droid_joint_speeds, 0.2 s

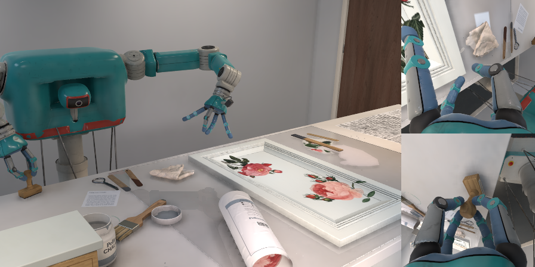R joints 61 83 -71 139 68 -55 -59, 363 -242 67, 30 30 -91, -71 71 0, 24, tips 0 -18 123, 18 0 124, 0 20 124, -19 0 124. L joints 57 86 -59 99 -57 65 -39, 455 350 128, 10 -54 -84, 50 -70 51, 22, tips 0 18 123, 93 0 112, 0 -18 123, -94 0 110. Torso joints 485. Camera 1605 -476 566, -78 54 -30, 57 82 1

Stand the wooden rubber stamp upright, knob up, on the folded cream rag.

[0.00, 0.00, 0.00, 0.00, 0.00, 0.00, 0.00, 0.95, 0.000, 0.057, -0.031, -0.083, 0.000, -0.050, 0.000, -0.078, -0.048, 0.083, 0.000, -0.048, 0.00, 0.00, 0.00, 0.00, 0.00, 0.00, 0.00, 0.82, 0.000, 0.000, 0.000, 0.000, 0.000, 0.000, 0.000, 0.000, 0.000, 0.000, 0.000, 0.000, 0.000]
